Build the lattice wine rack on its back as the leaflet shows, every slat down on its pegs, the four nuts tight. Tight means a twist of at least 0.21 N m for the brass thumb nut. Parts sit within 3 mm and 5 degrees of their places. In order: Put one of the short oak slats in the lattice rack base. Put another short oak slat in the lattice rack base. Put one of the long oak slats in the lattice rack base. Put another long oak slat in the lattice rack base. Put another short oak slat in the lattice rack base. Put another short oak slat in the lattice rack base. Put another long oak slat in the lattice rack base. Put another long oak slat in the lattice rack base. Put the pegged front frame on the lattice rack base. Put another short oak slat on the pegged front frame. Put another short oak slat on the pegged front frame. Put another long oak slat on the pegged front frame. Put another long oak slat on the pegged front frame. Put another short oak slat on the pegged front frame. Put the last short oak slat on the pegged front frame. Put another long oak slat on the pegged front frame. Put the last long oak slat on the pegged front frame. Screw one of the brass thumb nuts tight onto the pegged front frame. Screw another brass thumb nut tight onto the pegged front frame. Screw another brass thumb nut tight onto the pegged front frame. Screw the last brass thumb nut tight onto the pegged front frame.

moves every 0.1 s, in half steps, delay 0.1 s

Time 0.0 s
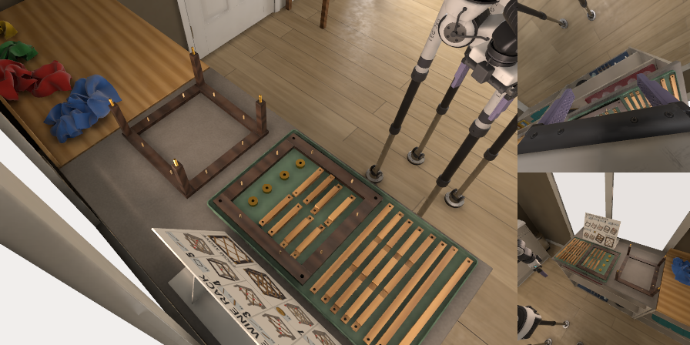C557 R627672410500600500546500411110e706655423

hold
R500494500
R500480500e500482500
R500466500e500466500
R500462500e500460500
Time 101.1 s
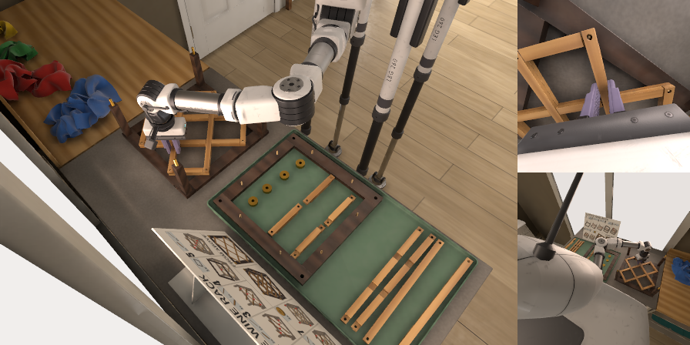C557 R431730419500600500400500499015e519657399

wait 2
R500500500
R500500500500500500514
R500500500500500500512
hold
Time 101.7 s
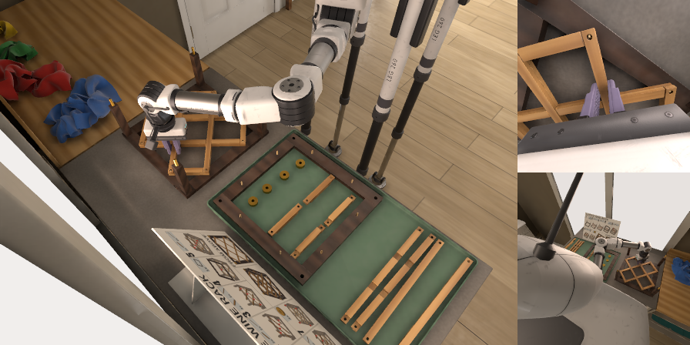C557 R431730419500600500400500499015e519657399

hold
R500494500
R499462499
R499424499
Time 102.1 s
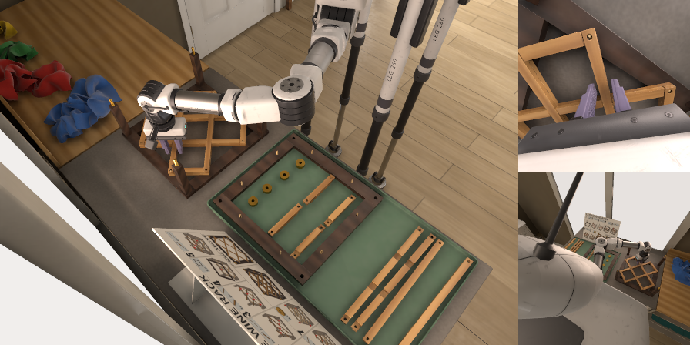C557 R431729419500600500400500499027e519657399

R503400497
R506390497
R501388499
R501392499500500500517
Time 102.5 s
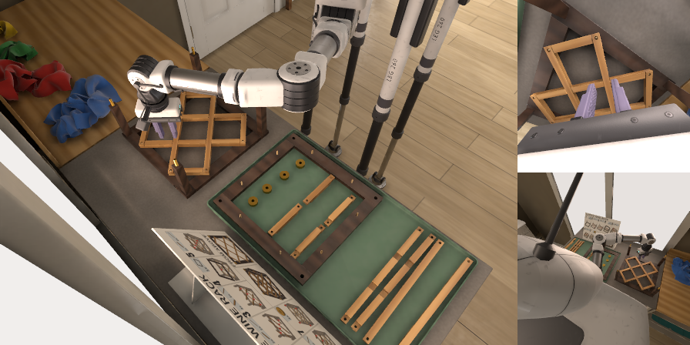C557 R432707418499600500400499499027e521646400

R521406487500504500500
R547424474500506500500
R571456461501512499500
R587484451500516497500
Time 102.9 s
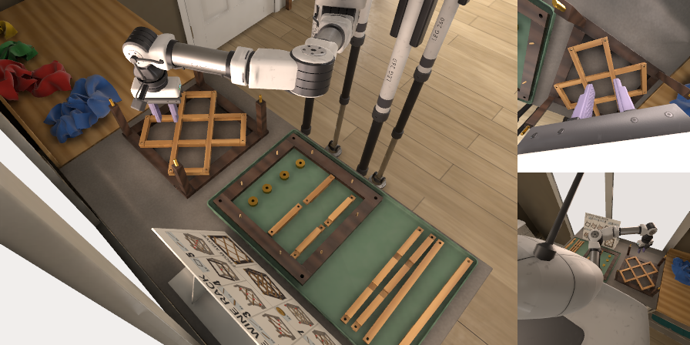C557 R439688414499600500400499503041e526636400

R594502447500518500500e595510480
R595510448500518500500e598518482
R597512447501518499500e596518489
R595512446500518497500e595514497
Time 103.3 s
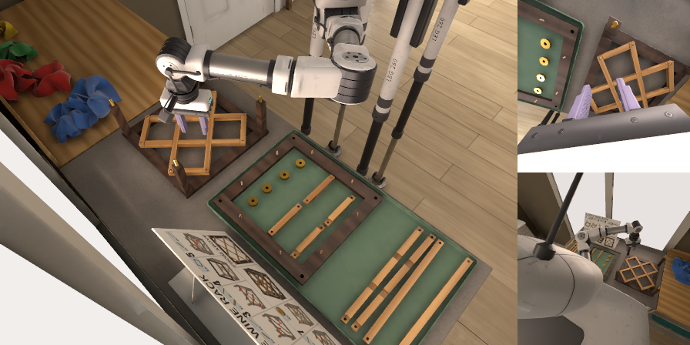C557 R459689403499600500401499516044e547637396

R594514444499520499500e593518501
R594516444500520500500
R594520444501518499500
R594520444501518499500
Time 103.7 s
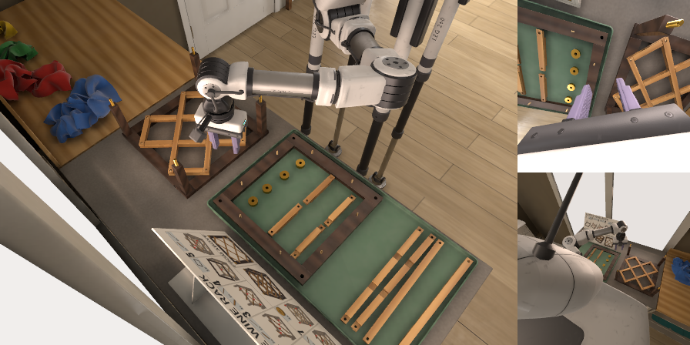C557 R480692390499600500405499530044e567641396

R597522447500518500500
R597522450500518500500
R592524451499518499500
R588526450499518499500
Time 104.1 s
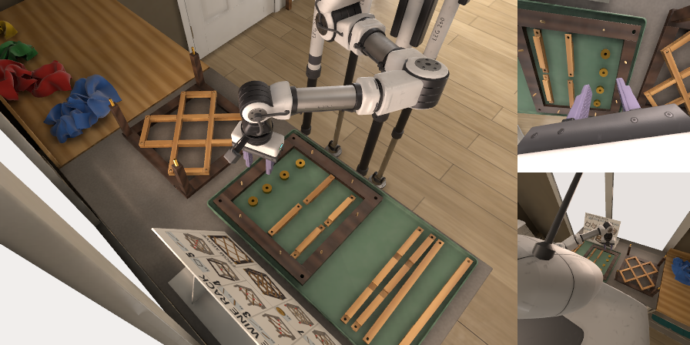C557 R501697379499600500410499543044e586646400

R588530450500518500500
R592530448500518500500
R595532448500518500500e551530529
R594534447499518499500e549530530
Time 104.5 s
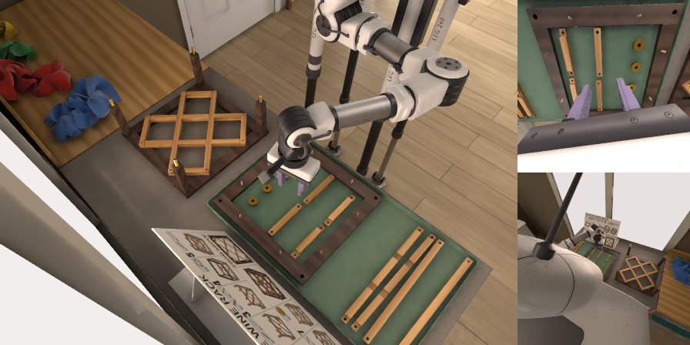C557 R520703368499600500417499556044e600651406

R592538446499518499500e541526527
R590540446500518500500
R584546451500516500500
R574550458499514499500
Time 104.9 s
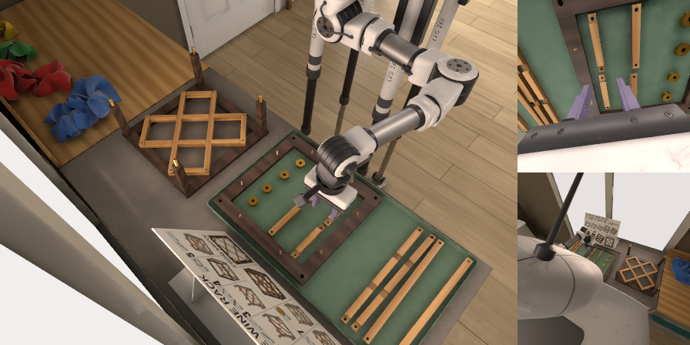C557 R540712356499600500425499566044e609658412

R553548471499508499500
R530542485
R514524494
R504508499
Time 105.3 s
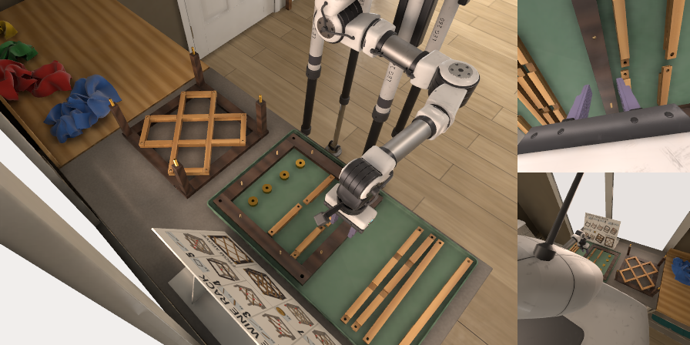C557 R550721350500600500429500570044e613663415

hold
hold
R496512499
R496524499
R496534499
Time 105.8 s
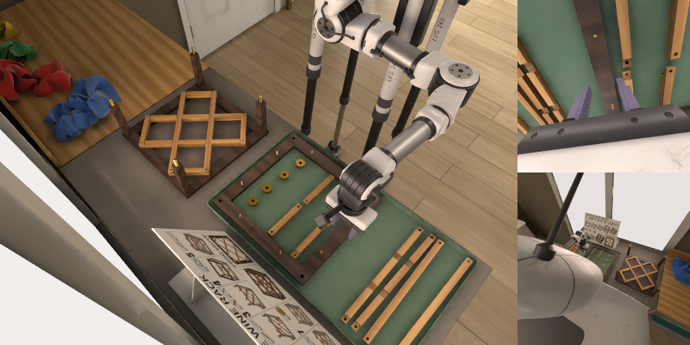C557 R550723350500600500428500570044e613664415

R499536499
R500530500
R500524500
R499520501
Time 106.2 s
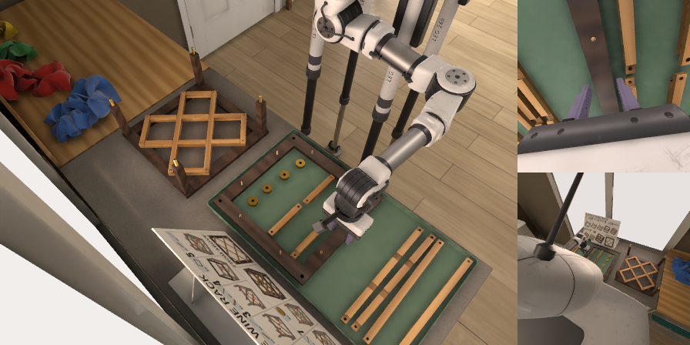C557 R550730350500600500428500570044e612667415

R497516500
R499510499
hold
hold
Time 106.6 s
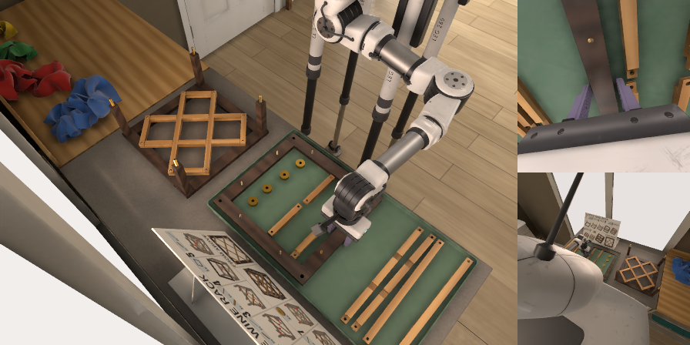C557 R549733350500600500428500570044e612669415

R500498500500502500460
R500500500500502500460
R500500500500500500460
hold
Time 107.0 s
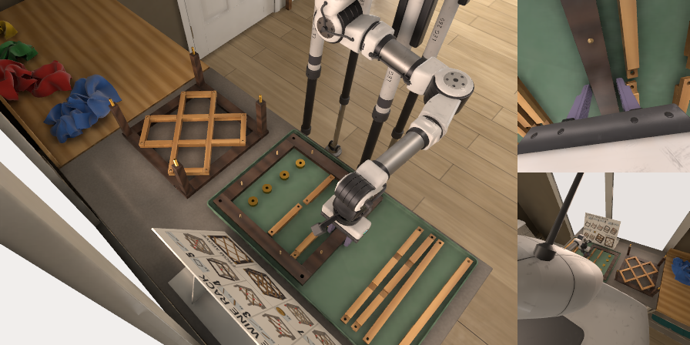C557 R549733350500600500429500570044e612669415

R500500500500500500461
hold
R500498500
R500494500
R501486501
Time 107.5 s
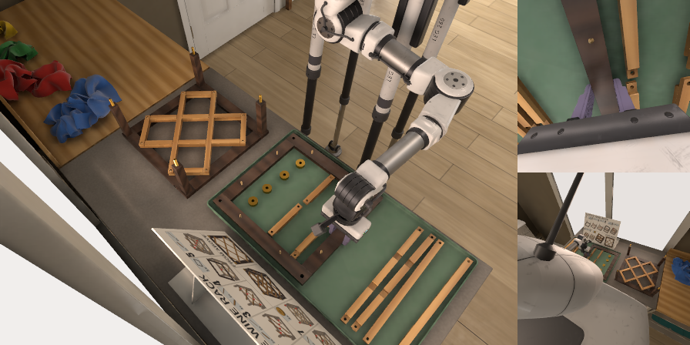C557 R549733350500600500429500570034e612669415

R501476501
R500466500
R499454501
R497448503
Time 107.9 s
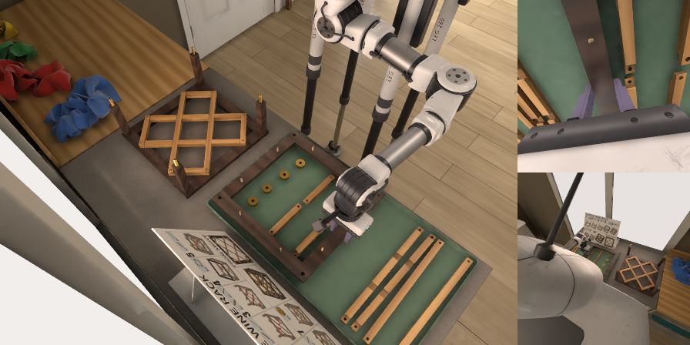C557 R550727350500600499429501570034e613666415

R499448501
R499454501e499488499
R500466500
R501480499
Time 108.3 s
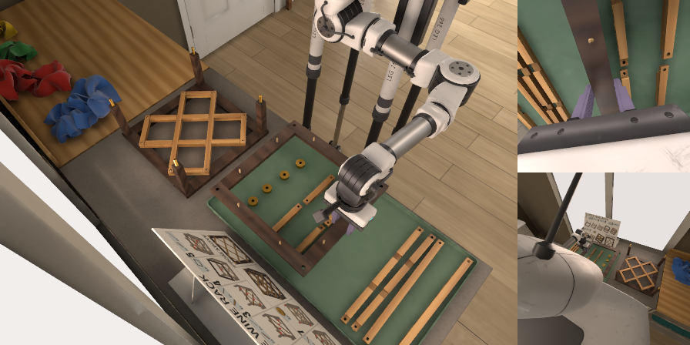C557 R549717350500600499429501570034e613661415

hold
R500496500
hold
R499498501503500503500
hold
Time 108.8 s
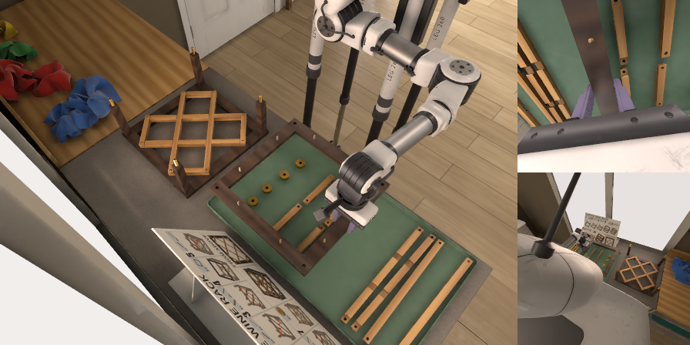C557 R550715350501600499429501570034e612661415

R500500500
hold
hold
R500462500
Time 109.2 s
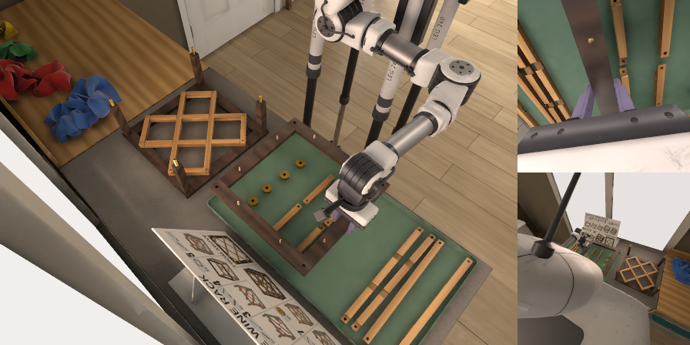C557 R549715350500600500429500570034e612661415

R501422499
R501398499
R494396503
R476404518
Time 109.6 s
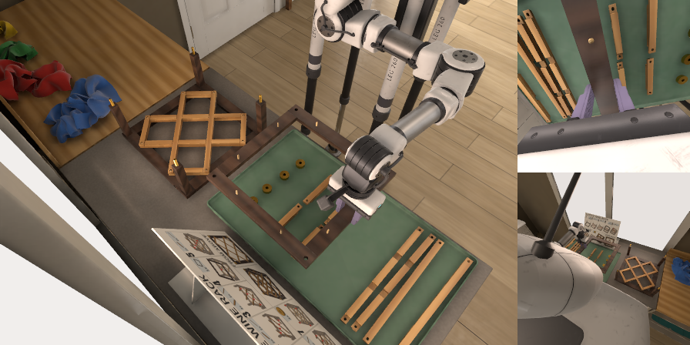C557 R550699350500600500429500570034e612654415

R457418536e486432506
R437442550e482434504
R422462560
R415474564
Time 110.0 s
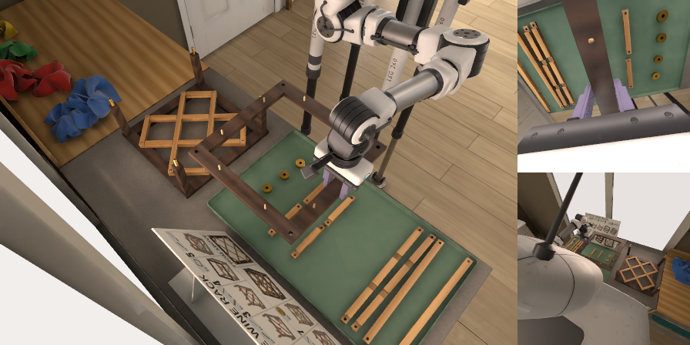C557 R539683358500600500429500570034e608640415

R415478567
R415482567
R416488569
R415490567e455486477
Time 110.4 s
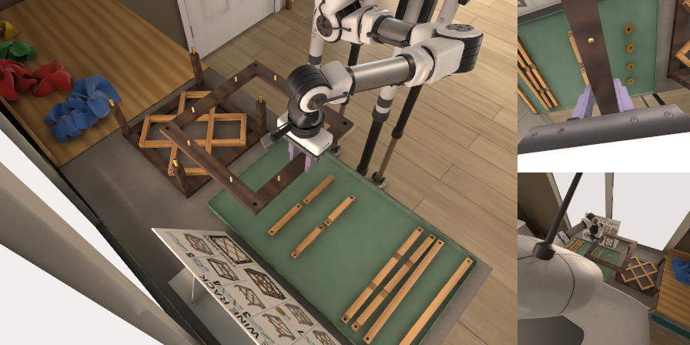C557 R520679373500600500429500570034e602635412

R413492566e448498470
R415498564e445498470
R415502567e439492473
R415504567501502501500e434488475
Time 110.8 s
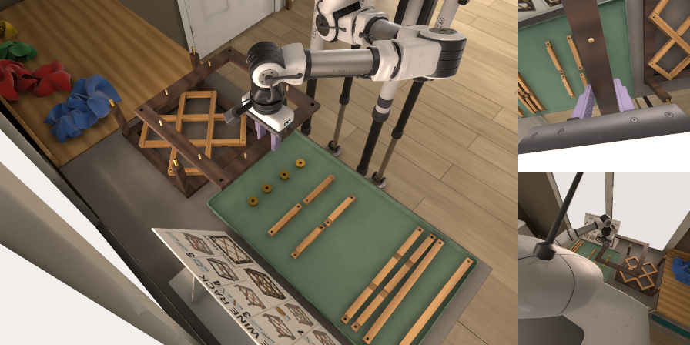C557 R502678388500600500429500570034e591632407

R415508567e427488477
R415512567e422490478
R416518566e421498480
R423526562e421516477
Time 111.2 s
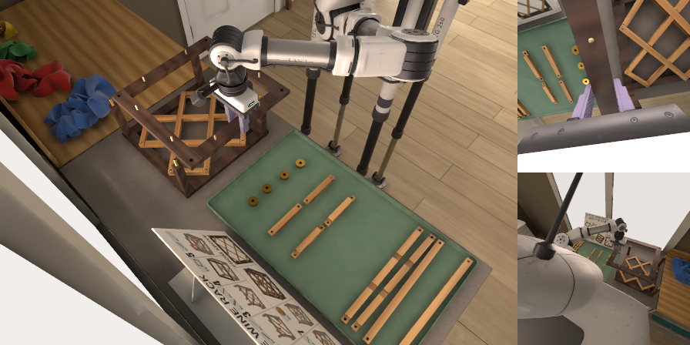C557 R483680402501600500429501570034e575629402

R432534553e429522480
R453540535e451518487
R477540517e475518491
R493524507e492516494
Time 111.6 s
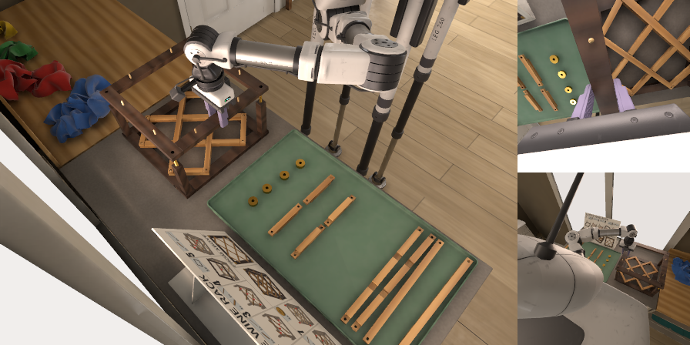C557 R471688412501600500429501570034e560631398

R500506503501500501500
R500498500
hold
hold
R501498496
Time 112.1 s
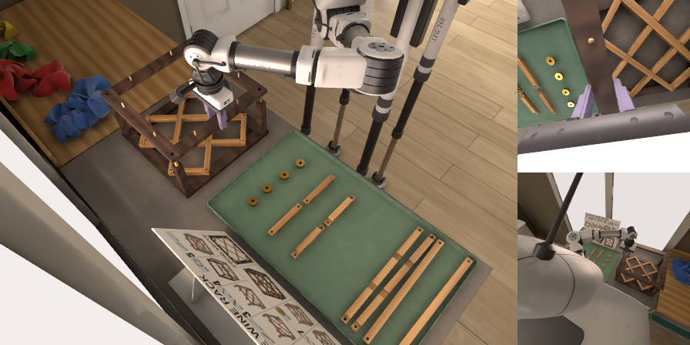C557 R470690413500600500429501570034e559633397

R503498494
R504498496
hold
R500500500
